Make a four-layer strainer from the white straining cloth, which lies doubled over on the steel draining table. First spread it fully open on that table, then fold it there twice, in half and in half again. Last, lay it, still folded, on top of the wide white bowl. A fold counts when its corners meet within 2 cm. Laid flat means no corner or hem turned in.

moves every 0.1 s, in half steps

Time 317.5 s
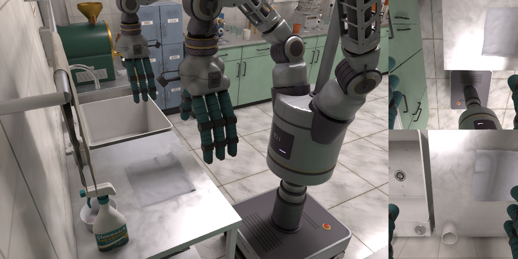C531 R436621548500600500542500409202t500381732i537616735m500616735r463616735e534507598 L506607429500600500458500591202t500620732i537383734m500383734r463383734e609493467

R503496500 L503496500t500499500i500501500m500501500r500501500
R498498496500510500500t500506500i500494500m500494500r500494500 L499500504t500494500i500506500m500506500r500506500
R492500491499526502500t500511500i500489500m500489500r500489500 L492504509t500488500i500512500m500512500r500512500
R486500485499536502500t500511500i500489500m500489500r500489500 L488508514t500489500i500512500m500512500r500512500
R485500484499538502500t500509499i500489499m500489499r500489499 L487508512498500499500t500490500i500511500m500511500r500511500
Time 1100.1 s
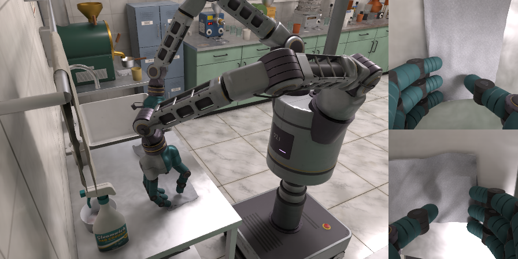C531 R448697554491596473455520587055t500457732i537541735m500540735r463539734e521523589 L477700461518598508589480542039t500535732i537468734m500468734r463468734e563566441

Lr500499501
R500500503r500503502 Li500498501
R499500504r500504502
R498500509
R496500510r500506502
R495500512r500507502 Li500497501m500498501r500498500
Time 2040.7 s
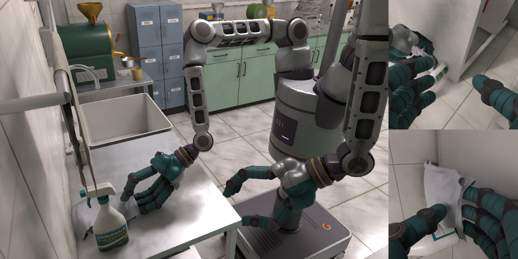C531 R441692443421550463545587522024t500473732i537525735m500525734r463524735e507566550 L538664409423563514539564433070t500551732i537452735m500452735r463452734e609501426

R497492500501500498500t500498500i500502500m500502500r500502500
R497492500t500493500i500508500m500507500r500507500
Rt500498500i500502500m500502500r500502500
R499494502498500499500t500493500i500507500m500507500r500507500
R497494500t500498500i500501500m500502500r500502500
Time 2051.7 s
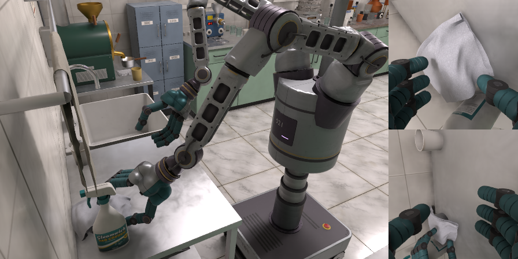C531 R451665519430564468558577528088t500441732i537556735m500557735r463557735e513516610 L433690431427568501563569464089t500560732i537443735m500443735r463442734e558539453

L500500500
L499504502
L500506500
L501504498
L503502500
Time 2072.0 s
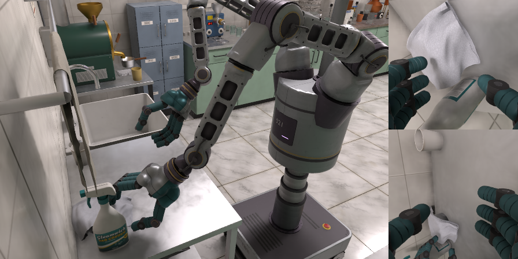C531 R451665519430564468558577528088t500441732i537556735m500557735r463557735e513516609 L440689424427568497565567464092t500561732i537441735m500441735r463441735e559534454

L508494494t500499500i500501500m500501500r500501500
hold
R500496503 L503496505502502501500
R502496501
L503498500
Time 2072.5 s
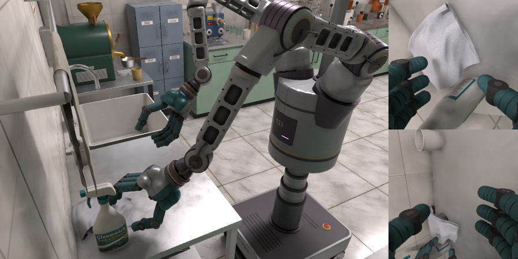C531 R451665519430564468558577528088t500441732i537556735m500557735r463557735e513516609 L441689424427568500564568464091t500561732i537442735m500442735r463442735e564535446

hold
L504496498t500498500i500502500m500502500r500502500
L513498498497508503500t500492500i500508500m500508500r500508500
L521500494492514503500t500499500i500501500m500501500r500501500
L526502491490518505500t500496500i500502500m500502500r500502500
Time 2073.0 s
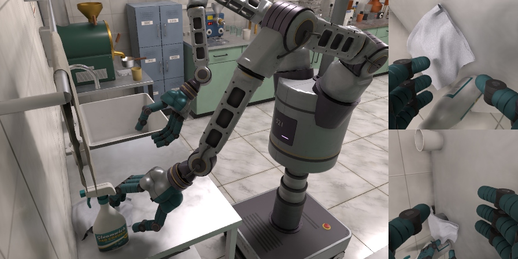C531 R451665519430564468558577528088t500441732i537556735m500557735r463557735e513516609 L443689423426567502560568457083t500557732i537446735m500446735r463446735e565536444

R503496500 L524502494490520505500t500497500i500503500m500503500r500503500
L526504491490520505500t500495500i500505500m500505500r500505500e507520480
L526502491490520505500t500495500i500505500m500505500r500505500
L525502493490518505500t500499500i500501500m500501500r500501500
L523502491490518505500t500496499i500502499m500502499r500502499
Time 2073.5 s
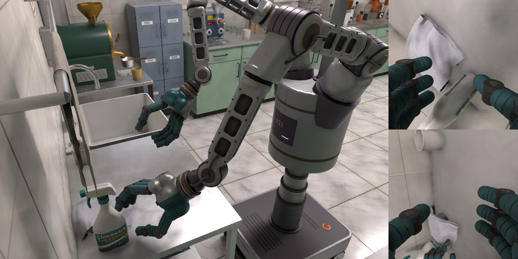C531 R451665519430564468558577528088t500441732i537556735m500557735r463557735e513516609 L449690421424564510548565441075t500553732i537450735m500450735r463450735e567538439

L523502491490518505500t500499500i500501500m500501500r500501500
L523502491490518505500t500496500i500502500m500502500r500502500
L517500496495512503500t500495499i500503500m500503500r500503500
Lt500499500i500501500m500501500r500501500
Lt500501500
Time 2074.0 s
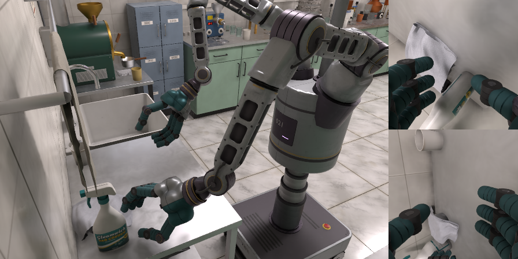C531 R451665519430564468558577528088t500441732i537556735m500557735r463557735e513516609 L453691419423563514539563433068t500548731i537452734m500452734r463452734e569539436

hold
L502496501500500500500
hold
L496494502503496500500t500506500i500495500m500495500r500495500
L483490507508484497500t500511500i500490500m500490500r500490500
L474488512514476493500
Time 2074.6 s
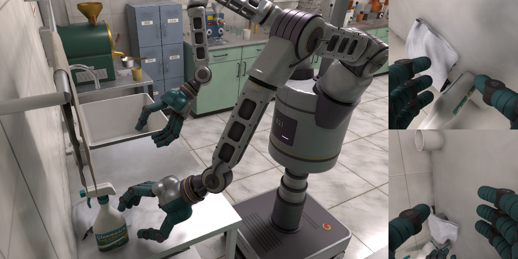C531 R451665519430564468558577528088t500441732i537556735m500557735r463557735e513516609 L450690420423563512545566439082t500556732i537446734m500446734r463446734e569539437

L471486515515472492500
L473488513514472493500
L473488513514474493500
L471490512511474494500t500505500i500495500m500495500r500495500
L471490512504474495500t500510500i500490500m500490500r500490500
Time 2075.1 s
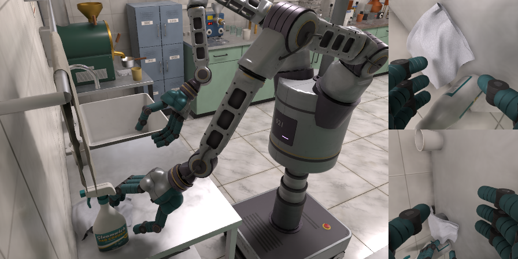C531 R451665519430564468558577528088t500441732i537556735m500557735r463557735e513516609 L442689423426567502562569461093t500562731i537440734m500440734r463440734e566536442

L474494515497474497500t500514500i500487500m500487500r500486500
L474494515490474499500i500490500m500490500r500490500
L473494513484474500500
L472494510480472499500
L474494509479472500500
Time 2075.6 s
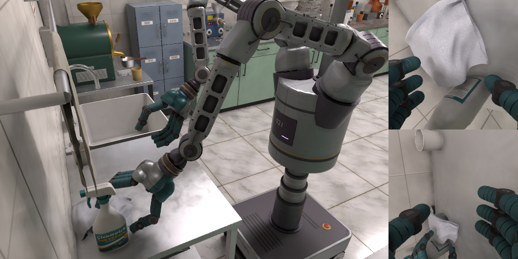C531 R451665519430564468558577528088t500441732i537556735m500557735r463557735e513516609 L435689425429567480570565471117t500574731i537429734m500429734r463429734e552535470

L474494512479472500500
L479494509482478500500
L486492507486486501500
L500494500492494501500
R504496495
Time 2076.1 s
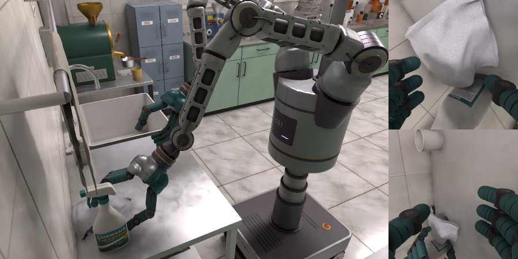C531 R450665520430564468558577528088t500441732i537556735m500557735r463557735e513516609 L431688426432565466573563474117t500574731i537429734m500429734r463429734e544542497

hold
hold
R502496501
L503498497
hold
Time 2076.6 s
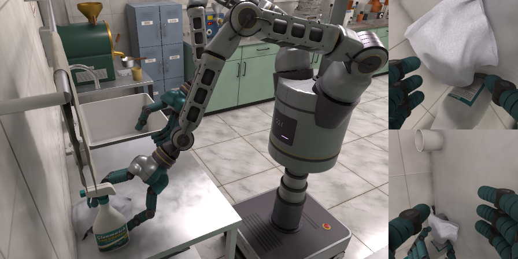C531 R450665519430564468558577528088t500441732i537556735m500557735r463557735e513516609 L431689426432564465573563473117t500574731i537429734m500429734r463429734e544542499

hold
hold
L489500501
L475504502
L469504502
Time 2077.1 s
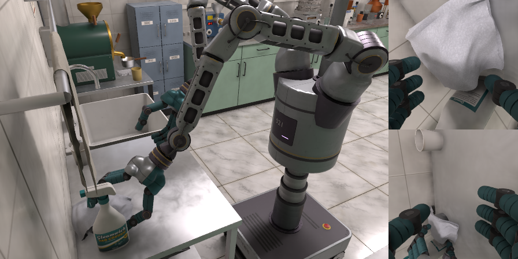C531 R451665519430564468558577528088t500441732i537556735m500557735r463557735e513516609 L428690426432565465573563474117t500574731i537429734m500429734r463429734e543545499

L474500499
L479496497
R504496498 L483496496
L486496498
L489496501
